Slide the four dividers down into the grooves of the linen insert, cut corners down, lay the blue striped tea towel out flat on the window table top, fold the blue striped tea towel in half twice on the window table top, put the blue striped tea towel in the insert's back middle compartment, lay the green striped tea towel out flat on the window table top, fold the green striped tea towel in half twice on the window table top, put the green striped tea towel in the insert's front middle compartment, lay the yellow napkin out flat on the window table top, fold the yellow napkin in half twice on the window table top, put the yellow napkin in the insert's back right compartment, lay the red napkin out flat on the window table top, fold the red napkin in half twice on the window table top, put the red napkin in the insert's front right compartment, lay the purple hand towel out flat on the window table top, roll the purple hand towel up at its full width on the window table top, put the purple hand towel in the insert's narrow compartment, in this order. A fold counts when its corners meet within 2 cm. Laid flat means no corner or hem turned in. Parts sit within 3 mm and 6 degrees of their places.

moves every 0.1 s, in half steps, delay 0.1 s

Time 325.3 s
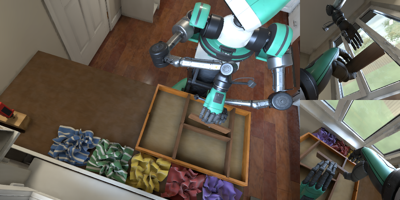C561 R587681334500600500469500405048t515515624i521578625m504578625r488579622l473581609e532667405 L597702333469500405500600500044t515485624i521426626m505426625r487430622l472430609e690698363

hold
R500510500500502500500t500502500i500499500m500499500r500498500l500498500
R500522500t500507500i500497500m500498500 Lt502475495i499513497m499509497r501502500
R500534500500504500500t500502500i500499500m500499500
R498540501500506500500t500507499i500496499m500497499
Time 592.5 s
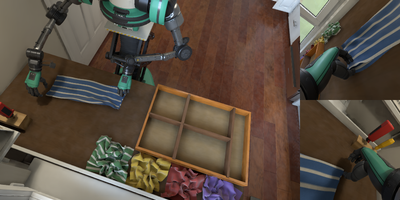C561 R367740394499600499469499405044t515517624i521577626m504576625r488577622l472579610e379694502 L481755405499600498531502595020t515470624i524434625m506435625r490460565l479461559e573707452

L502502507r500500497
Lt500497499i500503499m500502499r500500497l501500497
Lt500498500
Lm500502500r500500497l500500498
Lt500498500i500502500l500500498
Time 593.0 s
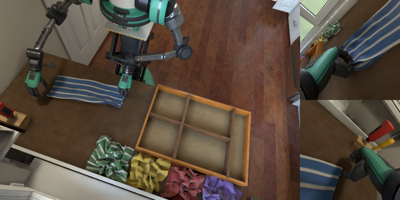C561 R367740393499600499469499405044t515517624i521577626m504576625r488577622l472579610e379694502 L482755406500600498531502595007t516462622i523439624m506441623r490460561l479461555e573707452

Lm500502500r500499497l500499498
Lt500498499i500503500l500499498
Lm500502500r500499498
Lt499499500m500501500r500499499l500499499
Lt499500500i500501500r500499499l500499499
L500498500
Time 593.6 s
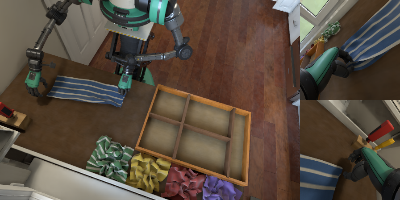C561 R367740393499600499469499405044t515517624i521577626m504576625r488577622l472579610e379694502 L482755406500600498531502595005t516462622i523441624m506443624r490459557l478459552e573707452

L500492500t499503501i500498501m500497501r500500501l500500501
L500486500t499508502i500495501m500493502r500501506l501502505
L498476499t499511502i500492501m500491502l500501504
L498468499m500493501l501501506
L499464498m500496500r500500502
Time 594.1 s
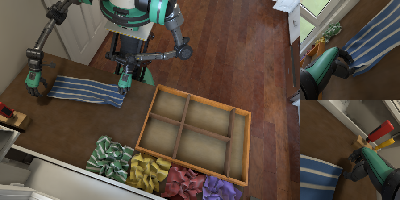C561 R367740393499600499469499405044t515517624i521577626m504576625r488577622l472579610e379694502 L482751406500600498531502595021t515471624i523435625m506435626r490459562l478460556e573707452

L501464498r500500502
L501470498r500500502l500500501
L501478498r500500502
L500488500r500500502
hold
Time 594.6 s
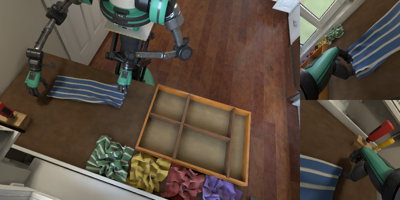C561 R367740393499600499469499405044t515517624i521577626m504576625r488577622l472579610e379694502 L482744405500600498531502595025t515473624i523433626m506433625r490460565l479461559e573707450

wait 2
Lt500501500i500498500
Lt500509502i500489502m500494501r500500503l500501501
Lt500523502i499475502m499481502r499499525l501502514
Lt501530500i498471500m498470501r497474550l499490538
Lt501528496i498475496m498475500r496443549l495458545
Lm499480497r499443527l492436525
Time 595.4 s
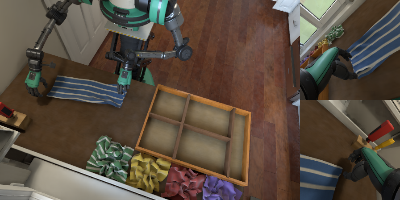C561 R367740393499600499469499405044t515517624i521577626m504576625r488577622l472579610e379694502 L482744406500600498531502595069t515495627i523408628m505413628r489457596l480463579e573707450

Lm499490498r500461504l494452505
Lr501483498l499478495
Ll500493497
Ll500495497
Ll500496498
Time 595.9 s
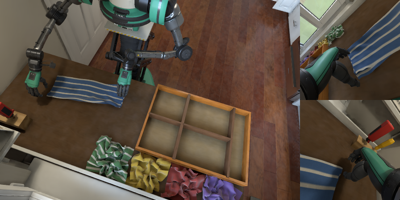C561 R367740393499600499469499405044t515517624i521577626m504576625r488577622l472579610e379694502 L482744406500600498531502595096t515512623i521394624m504394625r488394622l472398604e573707450

Ll500498499
hold
hold
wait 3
L494498500500506500500t500489502i500509501m500505500r500504500l500503502
L485498500500512500500t500483502i500515501m500510500r500510500l500507504
